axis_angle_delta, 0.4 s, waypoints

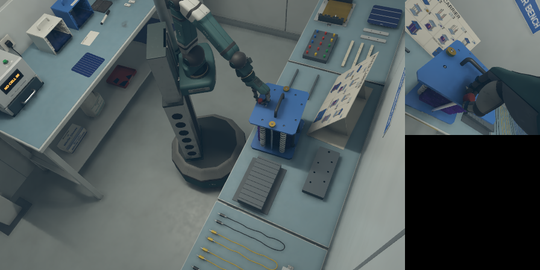R 354 -298 264, -6 -9 -99, 78 -62 0, 17, tips 15 29 124, 23 60 125, 6 61 125. Base. Camera 226 -1247 1564, -10 52 -85, 99 -6 -16

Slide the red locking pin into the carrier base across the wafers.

position: 0.0 0.0 -0.1; rotation: 0.55 0.80 0.25 0.1; gripper: 3.1; thumb: 0.0 -0.8 0.0; index: 0.0 0.9 0.0; middle: 0.0 0.9 0.0
base: 0.0 0.0 0.0
